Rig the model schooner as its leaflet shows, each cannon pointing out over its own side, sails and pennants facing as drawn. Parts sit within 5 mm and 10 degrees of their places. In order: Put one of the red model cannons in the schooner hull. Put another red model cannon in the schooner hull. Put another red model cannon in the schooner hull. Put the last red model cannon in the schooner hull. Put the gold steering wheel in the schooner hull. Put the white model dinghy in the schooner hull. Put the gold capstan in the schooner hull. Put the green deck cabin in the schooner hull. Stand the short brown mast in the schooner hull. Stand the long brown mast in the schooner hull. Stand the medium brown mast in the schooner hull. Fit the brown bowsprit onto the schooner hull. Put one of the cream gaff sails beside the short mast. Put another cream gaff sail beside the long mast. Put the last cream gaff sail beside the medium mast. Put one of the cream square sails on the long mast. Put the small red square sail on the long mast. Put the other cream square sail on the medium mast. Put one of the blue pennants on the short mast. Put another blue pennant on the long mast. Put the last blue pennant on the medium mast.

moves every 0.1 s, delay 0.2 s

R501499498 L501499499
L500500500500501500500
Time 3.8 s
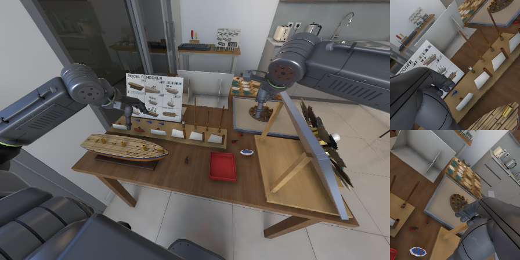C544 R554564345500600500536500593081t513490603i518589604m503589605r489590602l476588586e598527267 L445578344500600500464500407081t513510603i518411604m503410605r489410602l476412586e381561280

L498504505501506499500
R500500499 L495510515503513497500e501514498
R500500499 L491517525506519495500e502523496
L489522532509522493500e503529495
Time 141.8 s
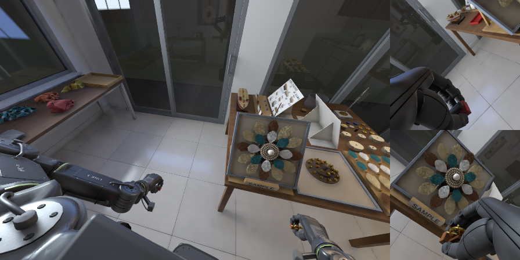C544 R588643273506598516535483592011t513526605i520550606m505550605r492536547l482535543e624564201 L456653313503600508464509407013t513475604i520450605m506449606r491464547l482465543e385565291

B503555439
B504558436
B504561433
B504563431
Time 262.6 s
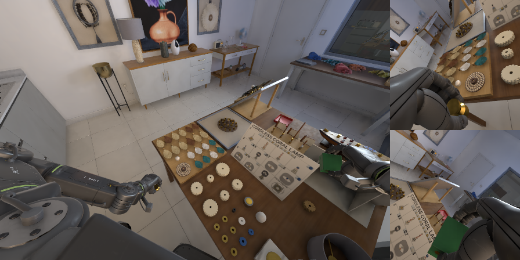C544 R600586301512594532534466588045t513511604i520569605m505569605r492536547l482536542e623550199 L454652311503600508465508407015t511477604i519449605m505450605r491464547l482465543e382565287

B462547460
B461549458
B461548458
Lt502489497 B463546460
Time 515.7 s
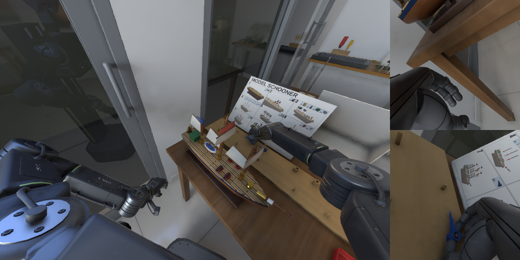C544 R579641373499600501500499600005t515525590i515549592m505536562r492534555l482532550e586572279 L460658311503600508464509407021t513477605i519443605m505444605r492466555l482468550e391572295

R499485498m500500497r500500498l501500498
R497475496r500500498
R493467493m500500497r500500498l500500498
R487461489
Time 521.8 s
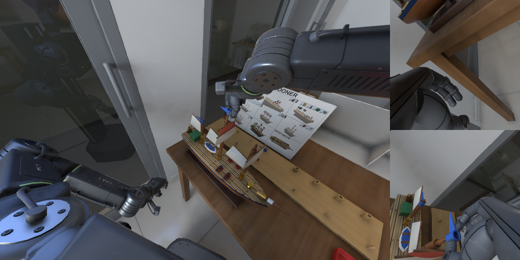C544 R526561331501600501493499600004t515526590i516548592m505537555r491535548l482534544e590512264 L460659311503600508464509407021t513477605i519443605m505444605r492466555l482468550e391572295

R500501499501497500500
hold
R500502499500498499500
R500503499500498499500
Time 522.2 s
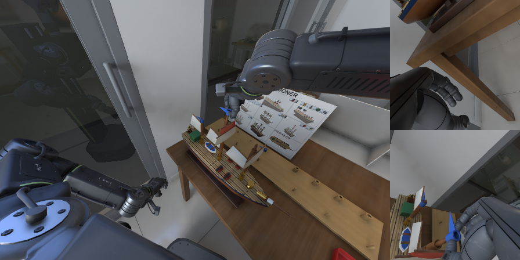C544 R526561331501600502490499600004t515526590i516548592m505537555r491535548l482534544e591513264 L461659311503600508464509407021t513477605i519443605m505444605r492466555l482468550e391572295

R500505499
R500506499
R501506499
R501507498
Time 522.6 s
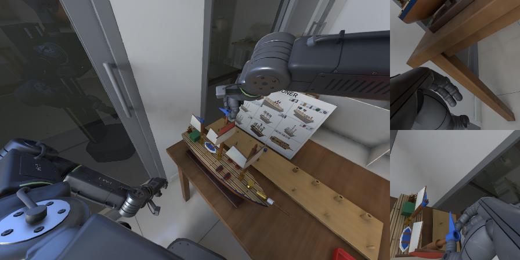C544 R525562331502600502488499599004t515526590i516548592m505537555r491535548l482534544e591513265 L461659311503600508464509407021t513477605i519443605m505444605r492466555l482468550e391572295

R501507498
R501507498
R501506499
R501506499e500500500
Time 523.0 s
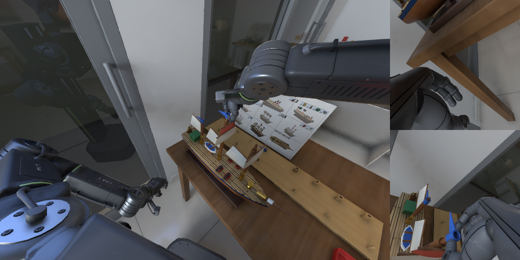C544 R525565331503600502488499599004t515526590i516548592m505537555r491535548l482534544e591514265 L460659311503600508464509407021t513477605i519443605m505444605r492466555l482468550e391572295

R500506498
R500506498
R500506498
R501506499
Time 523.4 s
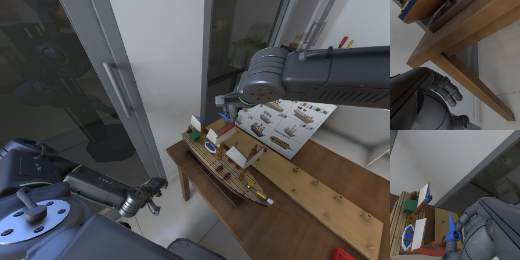C544 R526567331502600502488499599004t515526590i516548592m505537555r491535548l482534544e591514266 L460659311503600508464509407021t513477605i519443605m505444605r492466555l482468550e391572295

R501504499
R501502499
hold
hold
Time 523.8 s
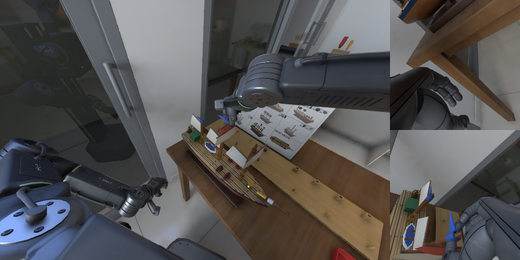C544 R526569331502600502488499599004t515526590i516548592m505537555r491535548l482534544e591515266 L460658311503600508464509407021t513477605i519443605m505444605r492466555l482468550e391572295

hold
hold
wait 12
Rt501502499i500497498
Rt500501500i500499500
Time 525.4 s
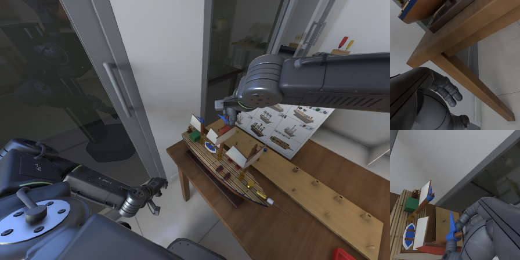C544 R526569331502600502488499599004t515526590i516547592m505537555r491535548l482534544e591515266 L461658311503600508464509407021t513477605i519443605m505444605r492466555l482468550e391572295

Rt500499500i500501500
Rt500498500i500501500
Rt500497500i500502500
Rt500497500i500502500
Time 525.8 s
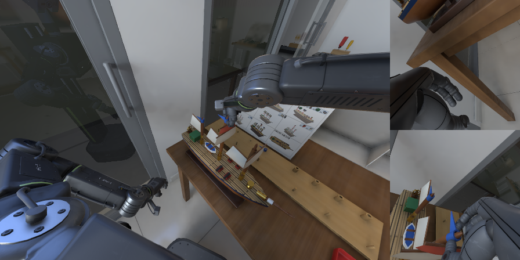C544 R526569331502600502488499599006t515525590i515549592m505537555r491535548l482534544e591515266 L461658311503600508464509407021t513477605i519443605m505444605r492466555l482468550e391572295

Rt499494500i499508500m500500502r500500501l500500501
Rt499497500i499508500m500499504r500498503l500499503
Rt499500500m500499506
Rr500499504
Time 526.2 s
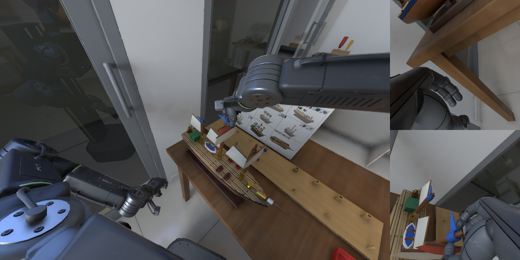C544 R526569331502600502488499599014t514520590i515554592m505537556r491535549l482534544e591515266 L461658311503600508464509407021t513477605i519443605m505444605r492466555l482468550e391572295

Rt500501500m500500503r500500503l500500501
Rm500500502r500501503l500500501
R501497499r500500502l500500501
R501489498r500500502l500500501
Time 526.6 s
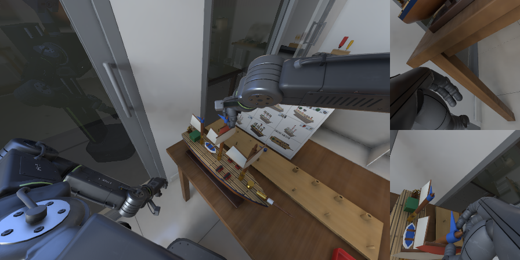C544 R526569331502600502488499599014t514521590i514558592m505536561r491534553l482533547e591515266 L460658311503600508464509407021t513477605i519443605m505444605r492466555l482468550e391572295

R502481498l500500501
R506480499l501500501
R511485501l501500501
R522496505500501501500
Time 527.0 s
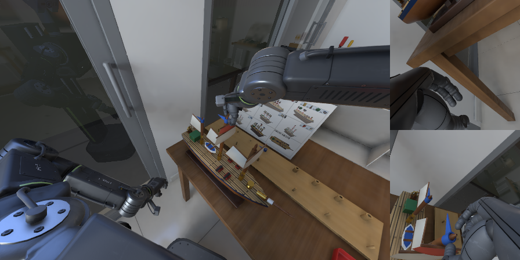C544 R526566331502600502488499599014t514521590i514558592m505536562r491534555l481533548e591514265 L460658311503600508464509407021t513477605i519443605m505444605r492466555l482468550e391572295

R533507509l500500501
R544519513500502501500e523516491
R552528515500502500500
R554534516500503500500
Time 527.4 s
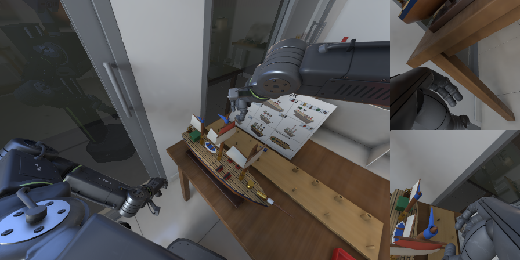C544 R532564333502600501488499599014t514521590i514558592m505536562r491534556l482533549e595516263 L461658311503600508464509407021t513477605i519443605m505444605r492466555l482468550e391572295

R555538516
R555538517500502500500
R556538517500502500500e518526493
R556539517500503500500
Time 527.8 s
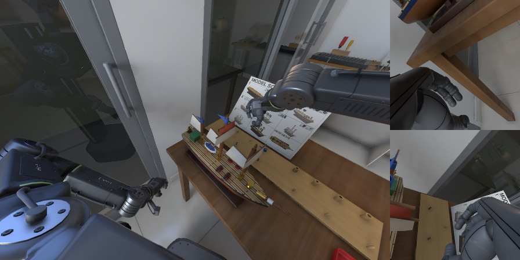C544 R549575339501600501491499600014t514521590i514558592m505536562r491534556l482533550e604524260 L460659311503600508464509407021t513477605i519443605m505444605r492466555l482468550e391572295

R554539517
R552540517500503500500
R551540517
R549542516501502500500
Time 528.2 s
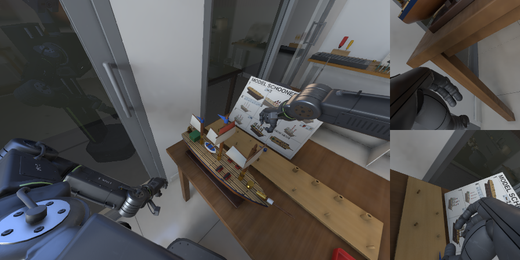C544 R570590346501600500494500600014t514521590i514558592m505536562r491534556l482533550e609533258 L460658311503600508464509407021t513477605i519443605m505444605r492466555l482468550e390572295

R548545516501502500500e502528505
R545549514501502500500e499530509
R541553513500502500500e496532510
R533555510500502500500e494534512
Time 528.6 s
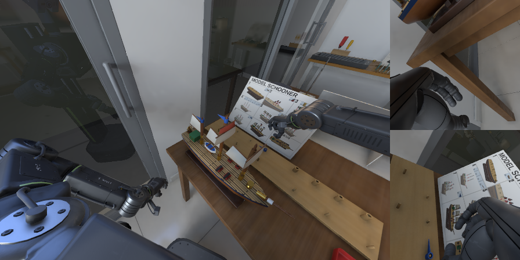C544 R587605352500600500496500600014t514521590i514558592m505536562r491534556l482533550e611543258 L460658311503600508464509407021t513477605i519443605m505444605r492466555l482468550e390572295

R525555508e491534513
R516547505
R508536502
R503521500
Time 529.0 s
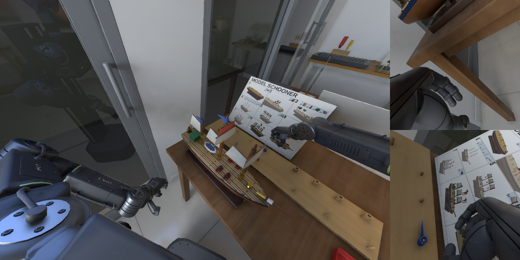C544 R598624355500600499498501600014t514521590i514558592m505536562r491534556l482533550e610554262 L460659311503600508464509407021t513477605i519443605m505444605r492466555l482468550e390572295

hold
hold
hold
hold
